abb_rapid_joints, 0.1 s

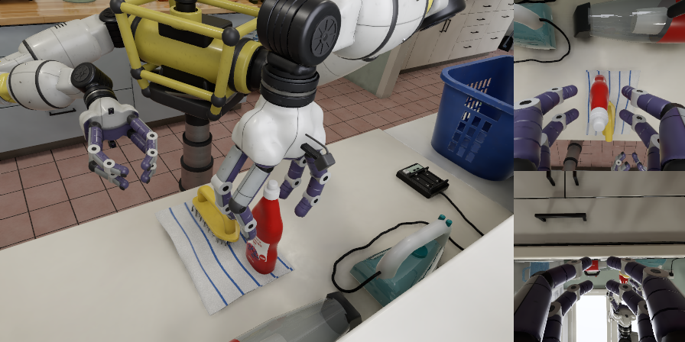R joints 74 25 -75 131 -150 54 143, 583 187 43, 48 82 -32, -86 51 0, 30, tips 29 -28 234, 29 28 235, -29 27 235, -29 -28 234. L joints -19 135 26 93 -49 88 -10, 635 569 161, 0 1 -100, 86 -51 -1, 95, tips 30 60 234, 29 -60 234, -29 -60 235, -29 60 235. Torso joints 421. Camera 1107 713 630, -74 -28 -61, -43 90 11
T_ROB_R: MoveAbsJ [73.6,25.2,-74.6,130.8,-149.8,54.4,143.4], vmax, fine, tool0;
T_ROB_R: g_MoveTo 30.4;
T_ROB_R: Set_thumb [29.2,-27.8,234.5];
T_ROB_R: Set_index [29.5,28.2,234.6];
T_ROB_R: Set_middle [-29.5,27.5,234.7];
T_ROB_R: Set_ring [-29.5,-27.5,234.4];
T_ROB_L: MoveAbsJ [-18.9,135.0,26.3,93.0,-49.0,87.5,-10.2], vmax, fine, tool0;
T_ROB_L: g_MoveTo 94.8;
T_ROB_L: Set_thumb [30.0,60.3,234.1];
T_ROB_L: Set_index [29.5,-60.1,234.5];
T_ROB_L: Set_middle [-29.5,-60.1,234.7];
T_ROB_L: Set_ring [-29.5,60.0,234.8];
Set_torso [421.3];

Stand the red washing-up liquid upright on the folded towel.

T_ROB_R: g_MoveTo 30.9;
T_ROB_R: Set_thumb [29.2,-28.0,234.5];
T_ROB_R: Set_index [29.5,28.6,234.2];
T_ROB_R: Set_middle [-29.5,27.6,234.6];
T_ROB_R: Set_ring [-29.5,-27.7,234.3];
T_ROB_L: MoveAbsJ [-18.1,137.0,27.3,88.8,-47.0,91.5,-11.9], vmax, fine, tool0;
T_ROB_L: g_MoveTo 95.6;
T_ROB_L: Set_thumb [30.0,61.1,234.4];
T_ROB_L: Set_index [29.5,-61.1,234.2];
T_ROB_L: Set_middle [-29.5,-60.5,234.8];
T_ROB_L: Set_ring [-29.5,60.4,234.9];
